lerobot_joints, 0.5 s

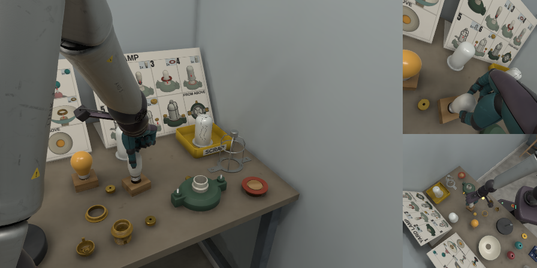R joints 3 22 21 117 22 6 -37, 499 163 100, 0 0 -100, 87 50 0, 18, tips 15 23 124, 15 67 126, 6 44 65, -10 41 57, -21 41 52. Torso joints 587. Camera 6 -278 558, 77 39 -50, 48 -87 6
{"j1.pos": 3.0, "j2.pos": 22.2, "j3.pos": 20.6, "j4.pos": 117.3, "j5.pos": 21.6, "j6.pos": 6.1, "j7.pos": -37.0, "grip.pos": 18, "thumb_x.pos": 14.8, "thumb_y.pos": 22.7, "thumb_z.pos": 124.2, "index_x.pos": 15.4, "index_y.pos": 66.8, "index_z.pos": 125.6, "middle_x.pos": 6.4, "middle_y.pos": 43.8, "middle_z.pos": 65.0, "ring_x.pos": -9.5, "ring_y.pos": 40.6, "ring_z.pos": 57.2, "little_x.pos": -21.5, "little_y.pos": 40.6, "little_z.pos": 52.0, "t1.pos": 586.8}

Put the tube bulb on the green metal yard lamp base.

{"j1.pos": 2.3, "j2.pos": 15.2, "j3.pos": 16.2, "j4.pos": 114.5, "j5.pos": 24.2, "j6.pos": 16.6, "j7.pos": -39.1, "grip.pos": 3, "thumb_x.pos": 15.8, "thumb_y.pos": 34.0, "thumb_z.pos": 122.4, "index_x.pos": 17.0, "index_y.pos": 54.7, "index_z.pos": 122.7, "middle_x.pos": 6.4, "middle_y.pos": 44.8, "middle_z.pos": 63.2, "ring_x.pos": -10.3, "ring_y.pos": 42.4, "ring_z.pos": 55.9, "little_x.pos": -21.3, "little_y.pos": 41.0, "little_z.pos": 51.4, "t1.pos": 586.4}
